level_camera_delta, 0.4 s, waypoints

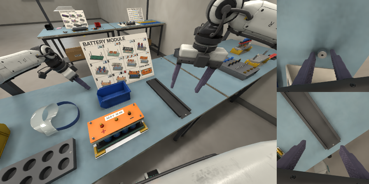R 204 274 303, 0 100 1, 96 0 -29, 92. L -349 408 462, 23 94 25, -75 0 67, 41. Base. Camera 426, 0 71 70, 100 0 0

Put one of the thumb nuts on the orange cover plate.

L500500500500500500474 B500500500
